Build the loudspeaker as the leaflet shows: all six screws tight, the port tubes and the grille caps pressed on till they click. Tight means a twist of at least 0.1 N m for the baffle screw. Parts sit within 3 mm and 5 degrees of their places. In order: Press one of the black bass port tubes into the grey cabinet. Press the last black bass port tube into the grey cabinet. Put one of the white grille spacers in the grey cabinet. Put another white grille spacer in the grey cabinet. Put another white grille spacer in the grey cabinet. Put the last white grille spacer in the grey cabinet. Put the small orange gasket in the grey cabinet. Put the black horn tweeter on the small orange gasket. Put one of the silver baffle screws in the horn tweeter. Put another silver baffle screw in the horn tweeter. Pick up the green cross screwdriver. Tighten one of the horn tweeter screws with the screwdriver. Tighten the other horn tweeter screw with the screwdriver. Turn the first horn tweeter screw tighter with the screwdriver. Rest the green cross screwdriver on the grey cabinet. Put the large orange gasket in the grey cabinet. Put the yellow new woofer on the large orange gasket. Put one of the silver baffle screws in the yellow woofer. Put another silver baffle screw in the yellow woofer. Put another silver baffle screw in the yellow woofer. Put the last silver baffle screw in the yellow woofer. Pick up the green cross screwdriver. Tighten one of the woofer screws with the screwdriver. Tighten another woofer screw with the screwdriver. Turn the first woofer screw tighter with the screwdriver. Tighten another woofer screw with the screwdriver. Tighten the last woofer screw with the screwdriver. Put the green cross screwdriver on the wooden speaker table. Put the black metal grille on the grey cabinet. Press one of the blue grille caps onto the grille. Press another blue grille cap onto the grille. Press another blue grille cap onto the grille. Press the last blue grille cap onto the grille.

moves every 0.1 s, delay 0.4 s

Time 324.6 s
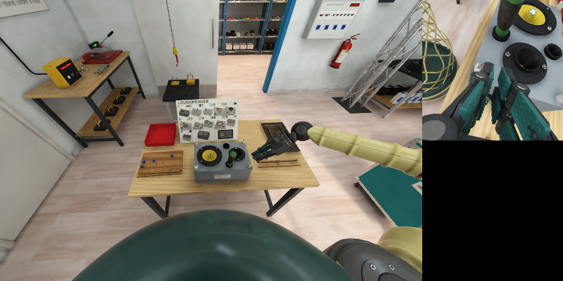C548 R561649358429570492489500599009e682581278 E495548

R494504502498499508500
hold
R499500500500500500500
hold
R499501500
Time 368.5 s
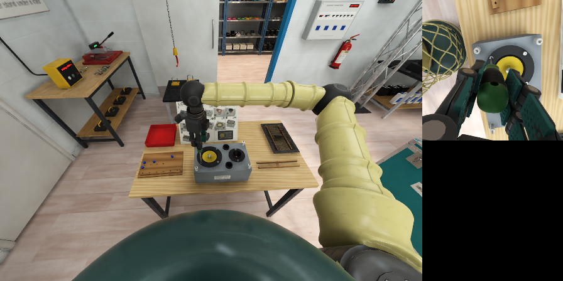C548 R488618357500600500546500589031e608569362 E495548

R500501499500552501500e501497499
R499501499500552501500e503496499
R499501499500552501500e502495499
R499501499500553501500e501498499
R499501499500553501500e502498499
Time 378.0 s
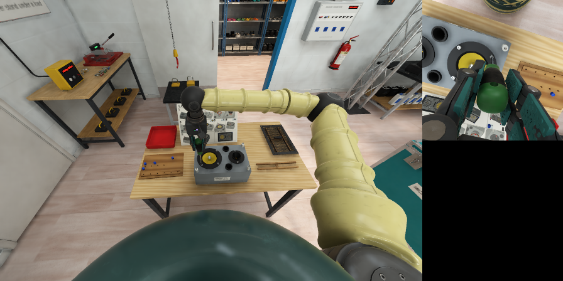C548 R488622356500600500401500484031e607578363 E495548

R499504499500503500500
R499503500500521500500e500502500
R499502500500541501500e501502500
R499502500500550501500e500502499
R498502500500552501500e500500500
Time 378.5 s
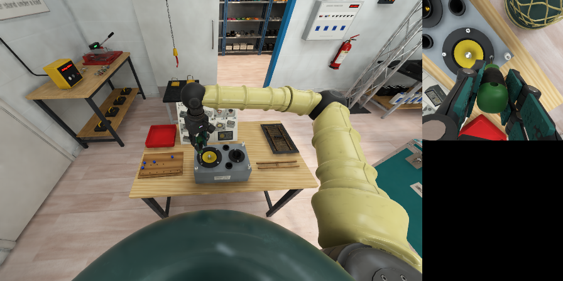C548 R488620356500600500419500441031e607576362 E495548

R498502501500552500500e500499500
R498502501500552501500e501500501
R499502501500552501500e503499499
R500502501501552501500e502499499
R500502501501551501500e502501499
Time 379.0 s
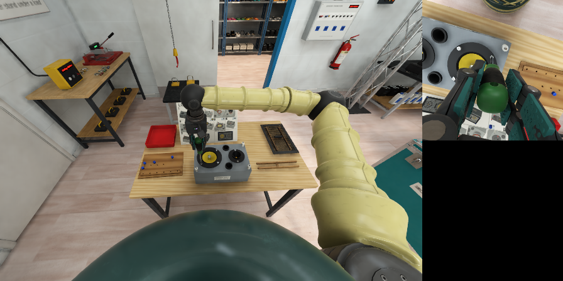C548 R488621356500600500400500505031e607576363 E495548

R500502501500551501500e502500499
R500502501500552500500e502498499
R500502501500552500500e501498500
R500502500501551500500e502500499
R501502500500551500500e503498499
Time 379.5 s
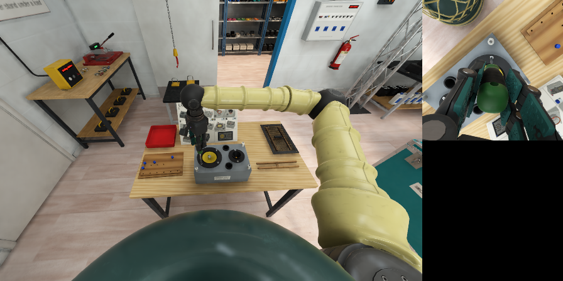C548 R488621357500600500447500585031e607575363 E495548

R501502500500551500500e502499499
R501502500500551500500e502498499
R500502499500552500500e501499500
R500502499500551500500e501498500
R500502499500551500500e501497499
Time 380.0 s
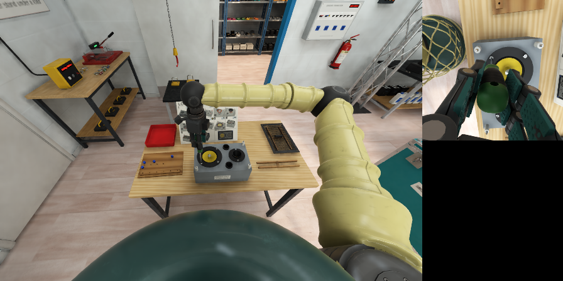C548 R488620357500600500538500592031e608572362 E495548

R500502499500551500500e502499499
R500502499500551501500e501502499
R500501500500551501500e502499499
R499501499500551501500e502497499
R499501498500552500500e501498500
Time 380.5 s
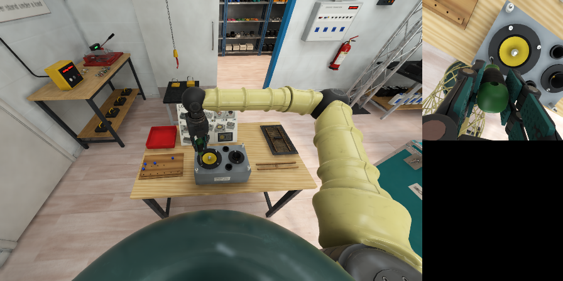C548 R489624357500600501595499532031e608574362 E495548

R499501498500551501500e501498500
R499501499500536501500
R499501500500516501500
hold
hold
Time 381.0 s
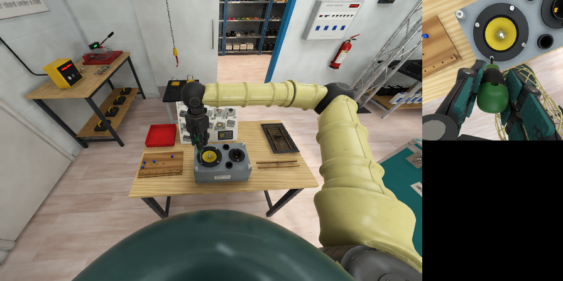C548 R489620357501600500574500433031e609569362 E495548

R499498500500496500500
R500493500500492500500
R500486500500490500500
R502483501500488500500e502494499
R504488504500478500500e504499498
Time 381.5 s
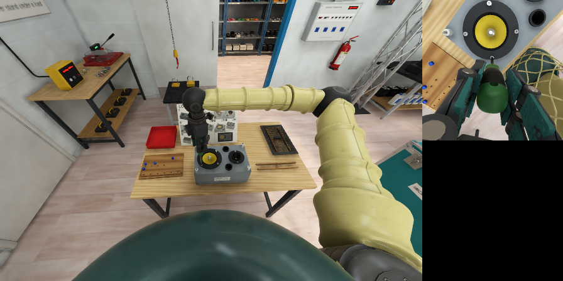C548 R489624356500600500549500413031e609572362 E495548

R505495507500467500500e506502497
R506498508500458500500e506503498
R507498508500453500500e507503498
R507499508500451500500e508503497
R507501508499451500500e507505497
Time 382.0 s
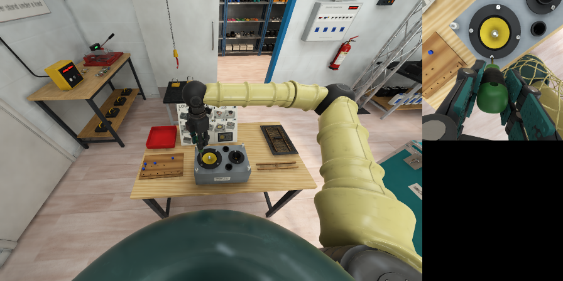C548 R490618357500600500568500427031e610569362 E495548

R508499509500451500500e507505497
R508497510500451500500e508502496
R508501507500450500500e507505496
R507500508500450500500e506504497
R508501509500451500500e506504497
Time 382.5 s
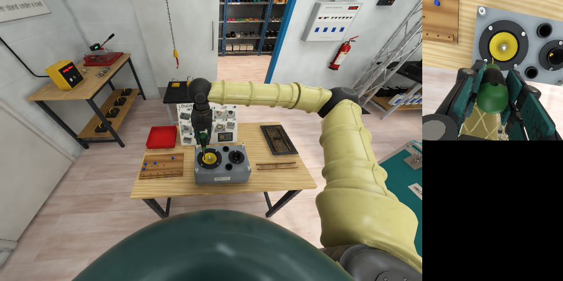C548 R493619362500600499600500503031e613572360 E495548

R508499509500451500500e506504497
R507497509500451500500e506502497
R507499508500451500500e506502497
R507501508500451500500e507502496
R508500509500450500500e506504497
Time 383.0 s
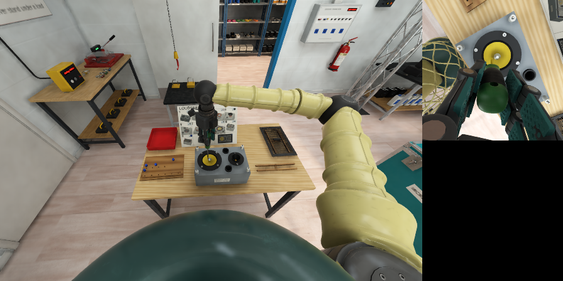C548 R498621367500600500558500581031e617577358 E495548

R507498510500450500500e505501497
R507502508500451500500e505505497
R507499509500451500500e506501497
R508502507500451500500e506504497
R508498509500451500500e506501497
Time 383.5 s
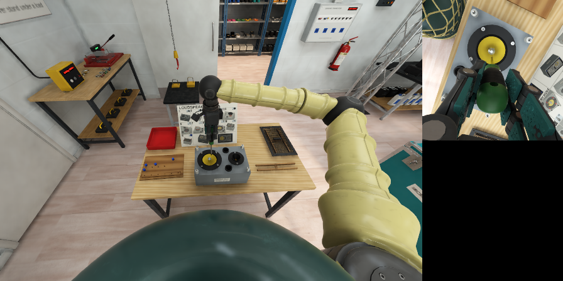C548 R502620371500600500471500596031e620578356 E495548

R508499509499451500500e505502497
R507500509499450500500e505502497
R506501508500450500500e505502497
R507501508500451500500e506502497
R508501509500451501500e506502496
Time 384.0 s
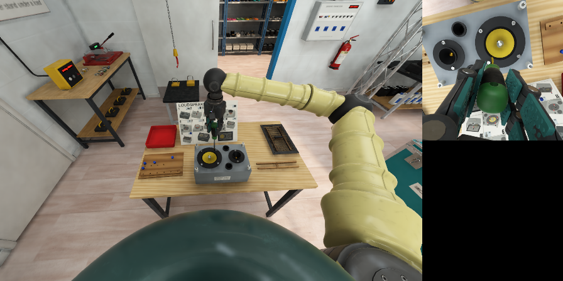C548 R506616376500600500406500535031e623575354 E495548

R508500509500454501500e505502497
R506499507500459500500e504500497
R504501504500467500500e502503498
R503498505500475500500e502498499
R502503502500485500500e501501499
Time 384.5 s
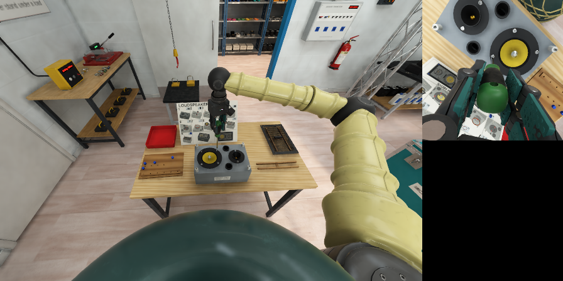C548 R510617381500600500411500455031e626577353 E495548

hold
R500497500
hold
hold
hold
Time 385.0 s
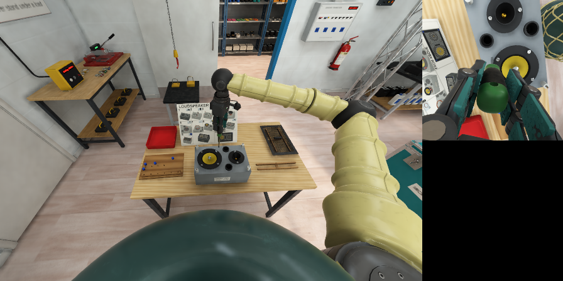C548 R513620384500600500455500410031e628580352 E495548

hold
hold
hold
R493503493
R488507487
R490508489
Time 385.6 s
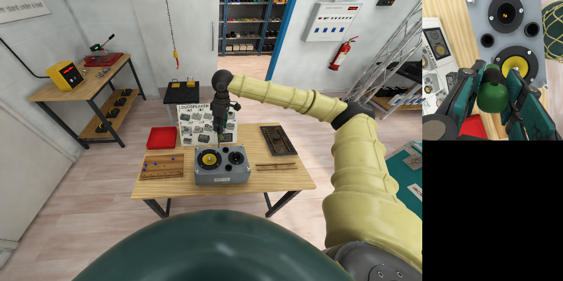C548 R513621384500600500456500410031e628581351 E495548

R496506496
R500505499
R500505500500503500500e500506500
R499503500500521500500e499505500
R498501500500540499500e499502501
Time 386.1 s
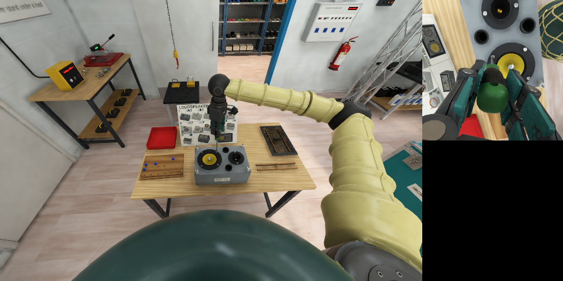C548 R510623380500600500456500410031e626581353 E495548

R498501499500549499500e499500500
R499501499501551500500e500502500
R499502500501552500500e501501500
R499502500500551500500e500503500
R499501501500551500500e500502500
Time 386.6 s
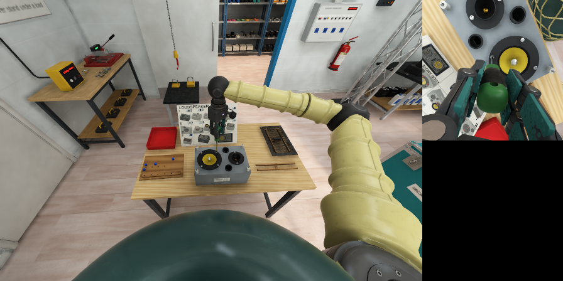C548 R509625380500600500431500428031e626583353 E495548

R499501501500551500500
R499501500500552500500e500502500
R499501500500552501500e501504499
R499501501500551501500e500503499
R499501501501551500500e500502500
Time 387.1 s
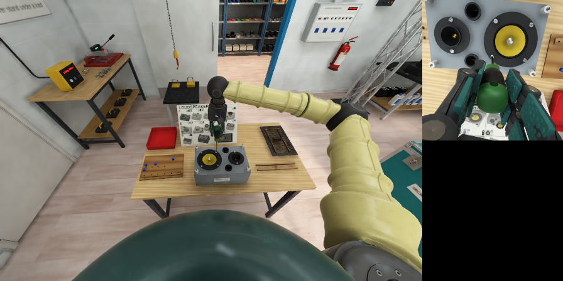C548 R509625381501600500403501523031e625582353 E495548

R499501501501551500500e500501500
R499501501501551500500e501502499
R500501501500551501500e501501499
R500501501501552500500e502501499
R500501500501552500500e501503499
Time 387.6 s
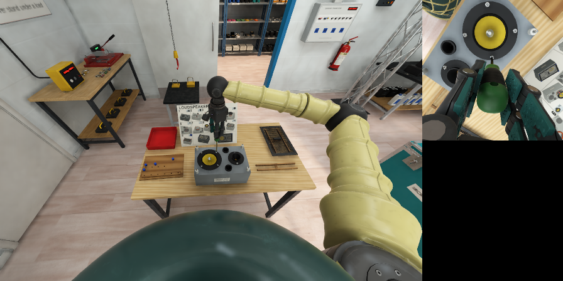C548 R509625381501600500463500593031e625583353 E495548

R500501500500551500500e501501499
R501501500500551500500e502502499
R500501500500551500500e502502499
R500501500500551501500e502502499
R500501500500551500500e502501499
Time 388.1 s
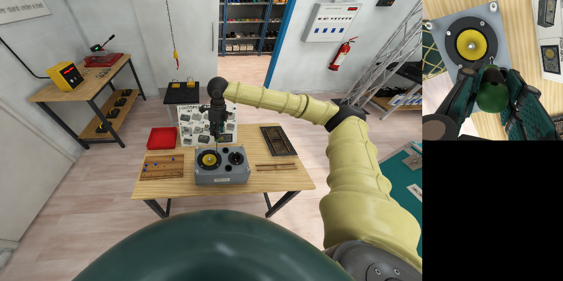C548 R509626381500600500555500584031e625585353 E495548

R500501499500552501500e502502499
R500501499500552501500e502501498
R500501499501551501500e502503498
R500501500501551501500e502502499
R499501500501551500500e501503499
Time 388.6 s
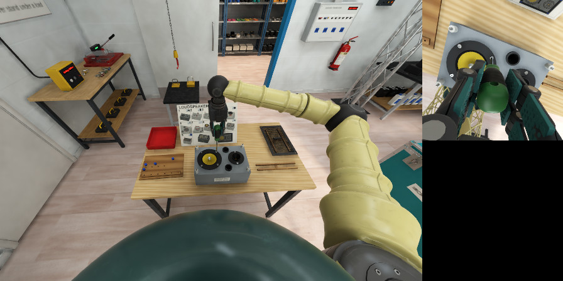C548 R510625381501600500600499504031e625585353 E495548

R499501500501551500500
R499501500501551501500e502500498
R500501499501547501500
R499501499501528501500e502503499
hold
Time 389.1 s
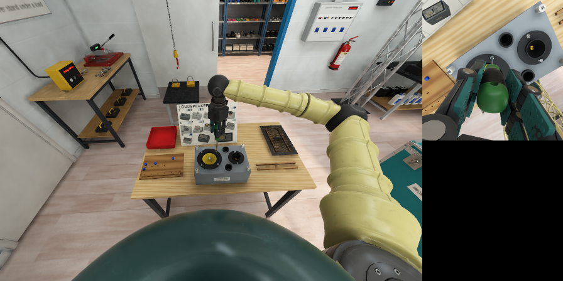C548 R510626381501600500561499421031e625585353 E495548

R499501500500501500500
hold
R499501500501496500500
R500498501500480501500e501500499
R500496501500463501500e501499499
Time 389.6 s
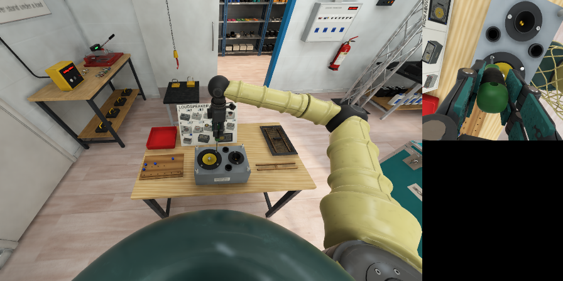C548 R510625381500600500512500401031e625585353 E495548

R500496501500452501500e501498500
R499498500500448500500e499498501
R500498501500448500500e499499501
R499498501500448500500e500498500
R499501500500448500500e499501500
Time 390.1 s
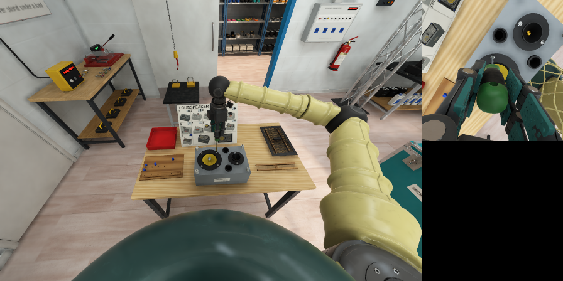C548 R510625381500600500547500412031e626585352 E495548

R499499500500448500500e499498500
R499501499500448500500e499500501
R498499500500447500500e499499501
R498499500499447500500e498500501
R498499500499448500500e499498501
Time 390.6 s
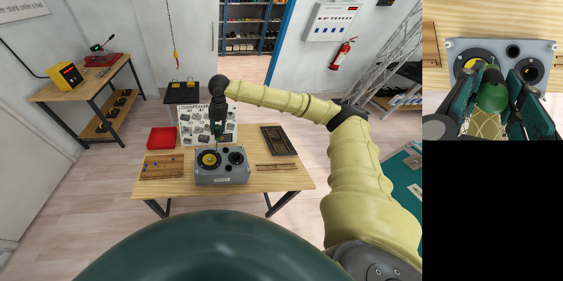C548 R510625381500600500599500489031e625584353 E495548

R498501499500448500500e500500500
R499499499500448500500e500500500
R499499500500448501500e501498500
R499501499500447500500e501501500
R499498499500447500500e500500500
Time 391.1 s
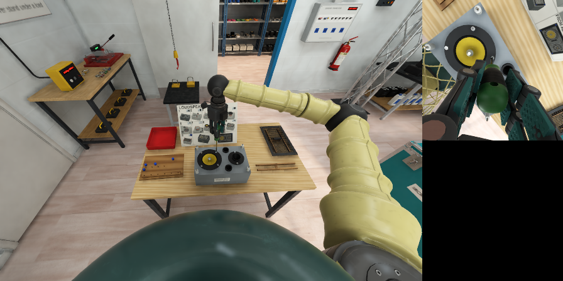C548 R509624381500600500565500576031e625583353 E495548

R499499499500448501500e501499499
R500502498500448500500e501501500
R500499499500447500500e501499500
R500499499499447500500e500500500
R500498499499448501500e501498499
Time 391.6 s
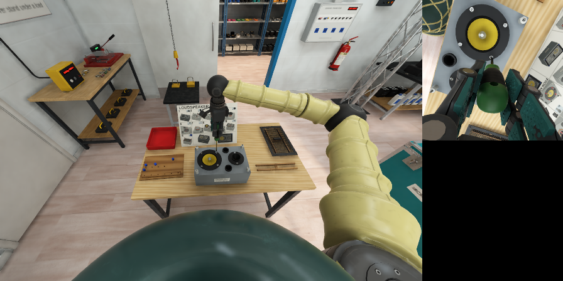C548 R509625381500600500473500596031e625584353 E495548

R500502498500448500500e501501499
R501500499500448500500e501500499
R501500499500452500500
R500501500500471500500e501500500
R499501500500490500500
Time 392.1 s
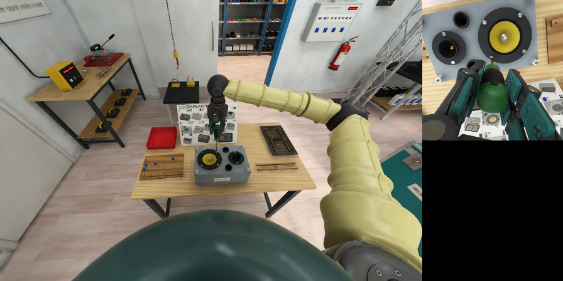C548 R509624380500600499409500541031e625583353 E495548

R499502500
R500502500500505500500
R499503500500524500500e501503499
R499501500501542500500e500503499
R499501500501550500500e500502500
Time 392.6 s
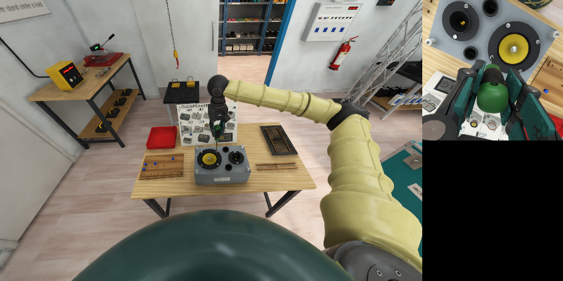C548 R509624380500600500403500477031e625583353 E495548

R499501501500551500500e500502500
R499501501500551500500e500502500
R499501501500551500500e500501500
R499501500501551500500e500502500
R499501500501551500500e501502500
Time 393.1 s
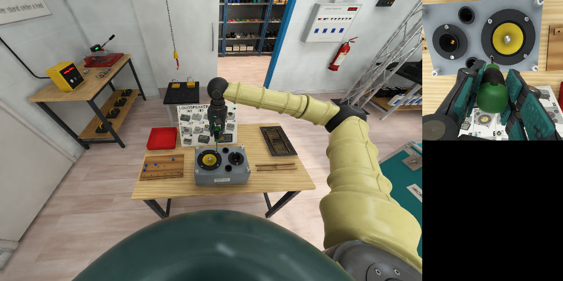C548 R509626380500600500404500528031e625585353 E495548

R499501501501551500500e501501500
R499501501500551500500e501502499
R500501501501551501500e501501499
R500501500501551500500e502501499
R500501500500552500500e501503499
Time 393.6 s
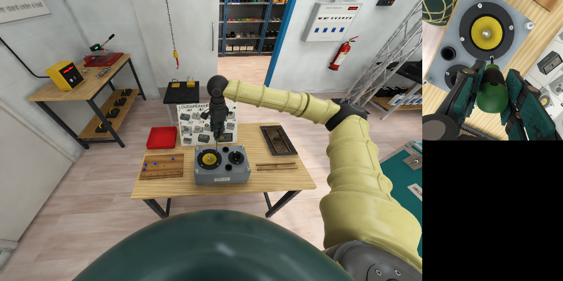C548 R509624381501600500476500597031e625583353 E495548

R500501501500552500500e501501499
R501501500500551500500e501502499
R500501500500551500500e501503499
R500501500500551500500e501502499
R500501500500551500500e501501499
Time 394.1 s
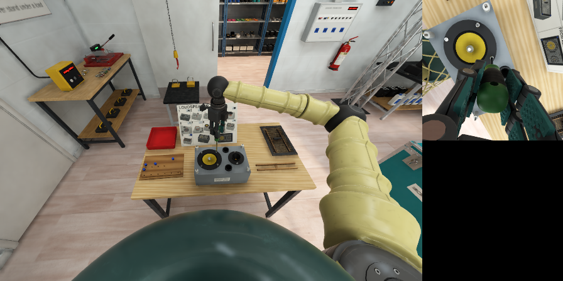C548 R509626381500600500566500575031e625586353 E495548

R500501499501551500500e502502499
R500501499501551501500e502502499
R500501499501551501500e502503499
R500501500500552501500e502502499
R499501500500552501500e501502499
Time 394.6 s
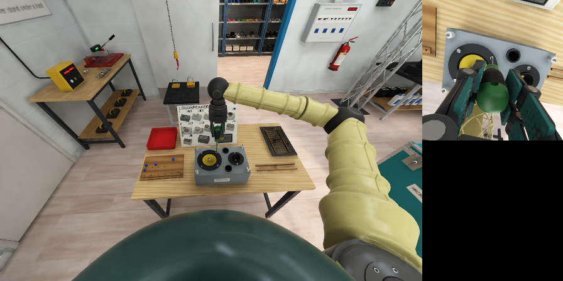C548 R510627381501600500600499490031e625587353 E495548

R499501499501551500500e501502499
R499501499501549500500e501502499
R499501499501534501500
R499501500501514501500
hold
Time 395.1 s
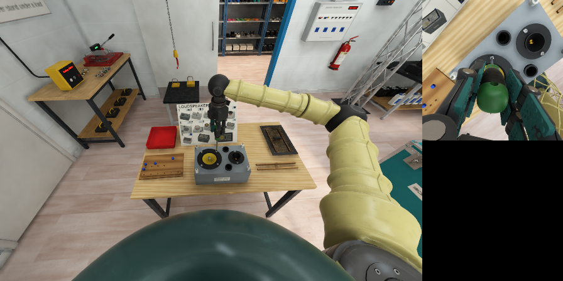C548 R510624381501600499549499413031e625585353 E495548

hold
R499498501500482501500e503483499
R500496501500463501500
R500496501500452501500e502489499
R500498500500449501500e500500500
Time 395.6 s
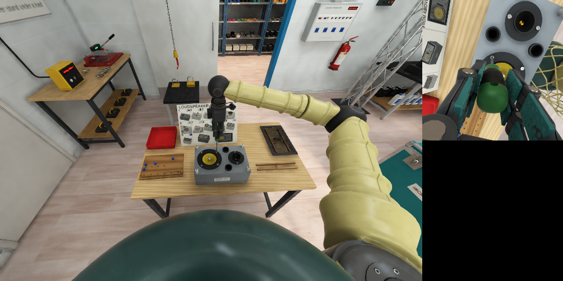C548 R510625381500600500511500401031e625585353 E495548

R500498501500448500500e500500500
R500500501500448500500e499500501
R499499501500447500500e499498501
R498501499500447500500e499502501
R498499500500448500500e499500500
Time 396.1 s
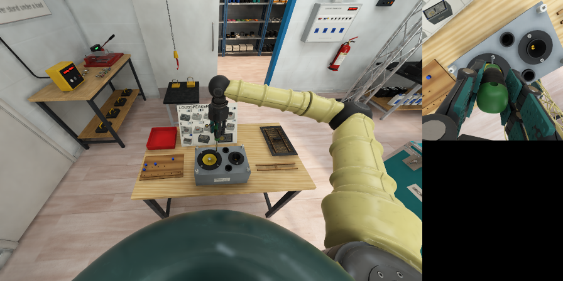C548 R510624381500600500575500434031e626580353 E495548

R499500500500448500500e499500500
R498500500500447500500e499499500
R498501499500447500500e499501501
R498499500500448500500e499500501
R499500499499448500500e500501500
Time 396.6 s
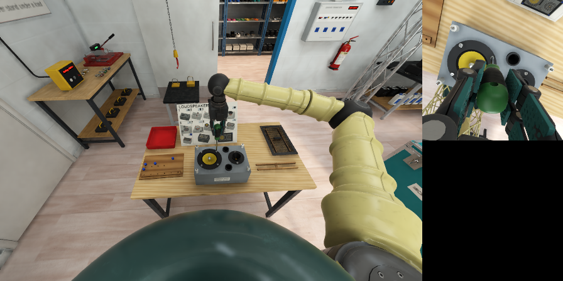C548 R509624381500600500597500525031e626581353 E495548

R499499500500447500500e500499500
R499501499500447500500e500500500
R499500498500448500500e501501500
R500499499500448500500e501500500
R500500499499448500500e501501500
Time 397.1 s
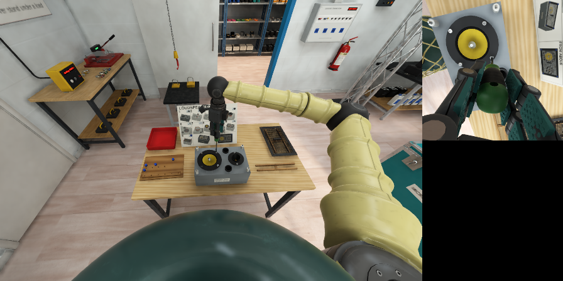C548 R509627381500600500533500594031e625583353 E495548

R500499499499447500500e500500500
R499499499500447500500e501499499
R500500498500448501500e501500499
R500499499500448501500e502500499
R501501499500447500500e501502500
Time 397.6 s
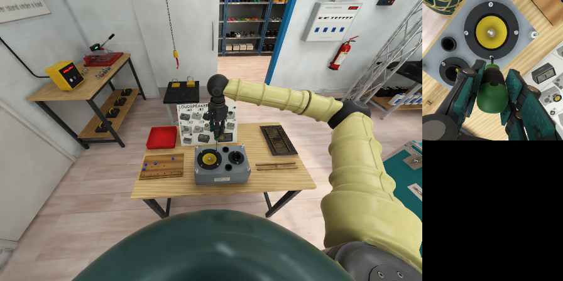C548 R509624381500600500440500580031e625581353 E495548

R501499500500451500500
R500501499499470500500e501501499
R499500500500489500500
R499503499
R500505499500503500500
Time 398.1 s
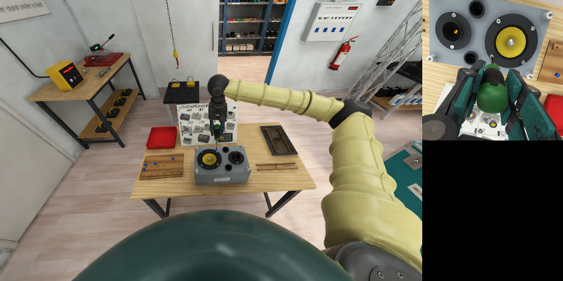C548 R509623380500600500400500495031e625579353 E495548

R499502500500521500500e500502500
R499502500500540500500e500503500
R498502501500550500500e500502500
R499502501500552500500e500502500
R499502501500552500500e500501500
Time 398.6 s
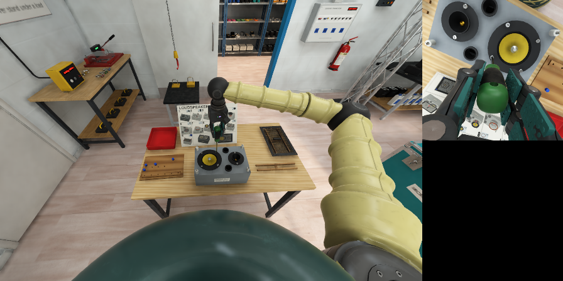C548 R509626380500600500402500483031e626582353 E495548

R499502500501552500500e501502500
R499502501501552500500e501502500
R499502501501552501500
R500502501500552501500e502501499
R500501501501551500500e501504499
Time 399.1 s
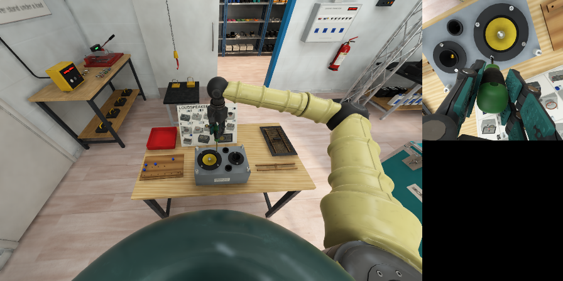C548 R509626381501600500426501567031e625582353 E495548

R500501501501551500500
R500502501500552500500e501500499
R501502500500552500500e502504499
R500502500500551500500e501504499
R500502500500551500500e501503499
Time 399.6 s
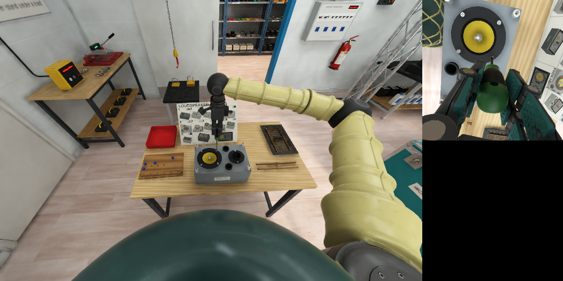C548 R509624381500600500512500599031e625581353 E495548

R500502500500551500500e501501499
R500502499500551500500e502502499
R500502499500551500500e502502499
R500503500500551501500e502502499
R500503500500551501500e502502498
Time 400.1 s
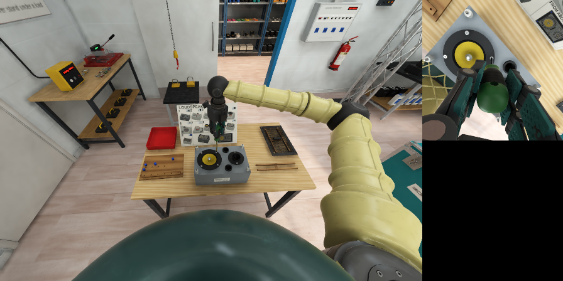C548 R509626381500600500588500547031e625582353 E495548

R500503499501551501500e502503498
R499502499501551500500e502501498
R499502499501551500500e501503499
R499502499501552501500e502502499
R499502499501551501500e502503499
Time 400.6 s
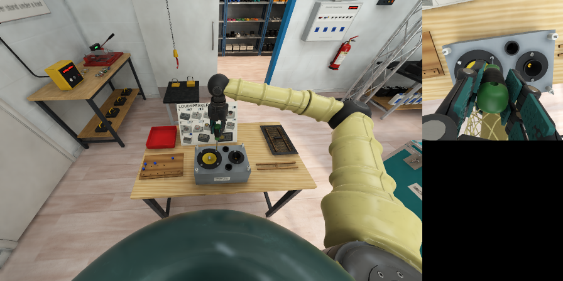C548 R510625381501600500590499456031e625582353 E495548

R500502500501536501500
R500502500500516501500
hold
R499502500
R499501501500498500500
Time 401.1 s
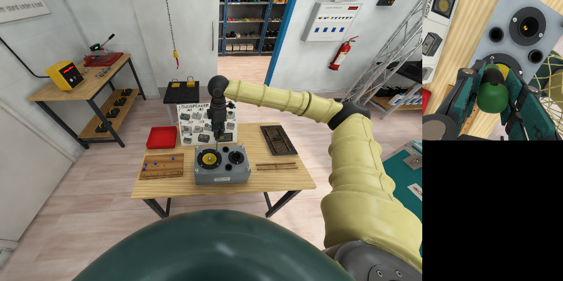C548 R510625381501600500525500403031e626582353 E495548

R499499501500486500500e500501500
R500496500500469501500e501500500
R500495500501456501500e501498500
R500497500501450500500e500499500
R499497501500448500500e499499500
